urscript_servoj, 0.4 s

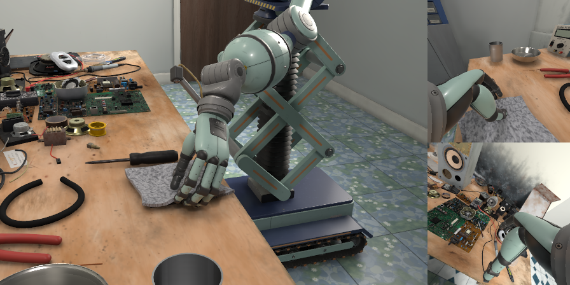R joints 97 16 -77 107 -117 102 -95, 506 31 278, 0 0 -100, 100 0 0, 96, tips 15 -12 123, 21 106 124, 4 106 125, -13 107 122. L joints 45 52 -8 33 20 -45 73, 572 814 26, 50 2 -87, 3 -100 -1, 30, tips 15 -24 124, 21 -69 126, 4 -69 126, -13 -69 122. Torso joints 285. Camera 721 1451 404, -28 -87 -41, -95 30 2
servoj([1.6968, 0.2710, -1.3379, 1.8738, -2.0459, 1.7825, -1.6515]) # right
rq_move(0) # right
set_thumb([0.015, -0.012, 0.123]) # right
set_index([0.021, 0.106, 0.124]) # right
set_middle([0.004, 0.106, 0.125]) # right
set_ring([-0.013, 0.107, 0.122]) # right
servoj([0.7910, 0.9022, -0.1411, 0.5736, 0.3406, -0.7834, 1.2746]) # left
rq_move(174) # left
set_thumb([0.015, -0.024, 0.124]) # left
set_index([0.021, -0.069, 0.126]) # left
set_middle([0.004, -0.069, 0.126]) # left
set_ring([-0.013, -0.069, 0.122]) # left
set_torso([0.285])

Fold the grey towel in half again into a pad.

servoj([0.7787, 0.9031, -0.1389, 0.5918, 0.3394, -0.7918, 1.2850]) # left
rq_move(213) # left
set_thumb([0.015, -0.029, 0.124]) # left
set_index([0.021, -0.059, 0.126]) # left
set_middle([0.004, -0.059, 0.126]) # left
set_ring([-0.013, -0.059, 0.122]) # left
